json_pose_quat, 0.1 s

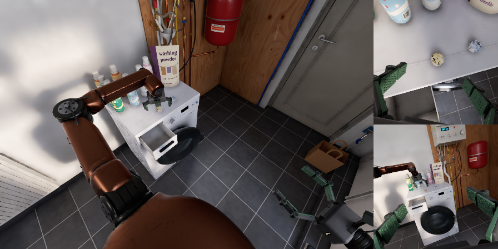R 476 -61 1127, 23 97 -7, 97 -22 6, 138. L 453 690 944, 19 35 -92, 88 -47 0, 132. Camera 99 55 1650, 43 45 -79, 72 -69 0
{"right": {"position": [0.476, -0.061, 1.127], "rotation": [0.409, -0.560, -0.470, -0.546], "gripper": 0.138}, "left": {"position": [0.453, 0.690, 0.944], "rotation": [0.102, -0.840, -0.503, -0.174], "gripper": 0.132}}

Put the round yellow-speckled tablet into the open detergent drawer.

{"left": {"position": [0.462, 0.706, 0.949], "rotation": [0.104, -0.849, -0.486, -0.182]}}
